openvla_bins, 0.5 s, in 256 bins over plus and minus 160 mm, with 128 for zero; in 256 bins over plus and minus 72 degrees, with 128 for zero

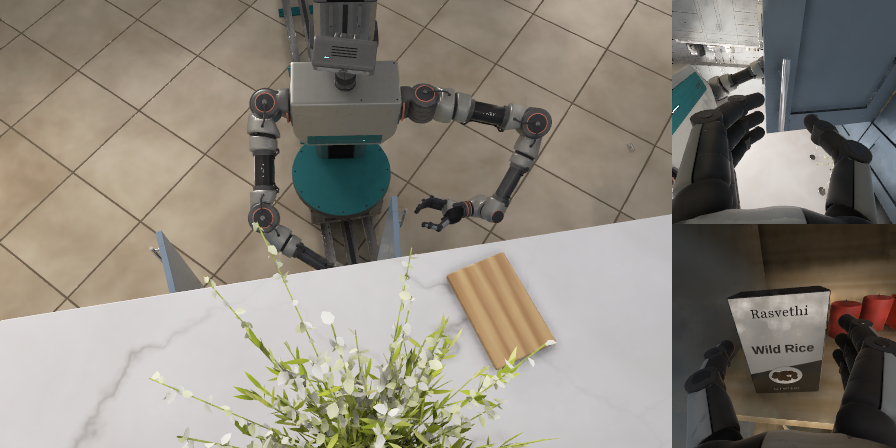R 69 417 1674, 28 88 -40, -96 25 -12, 120, tips 0 -70 145, 23 68 146, 0 68 147, -23 68 147. L 308 -28 1805, -96 15 -22, 23 89 -40, 46, tips 0 33 145, 23 -30 146, 0 -31 147, -23 -31 147. Base. Camera 1790, 1 -41 -91

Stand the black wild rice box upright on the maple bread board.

132 142 122 128 128 128 243 128 128 128 128 128 128 128 128 128 128 128 128 128 128 128 128 128 128 94 128 128 128 128 128 128 128 128 128 128 128 128 128 128 128
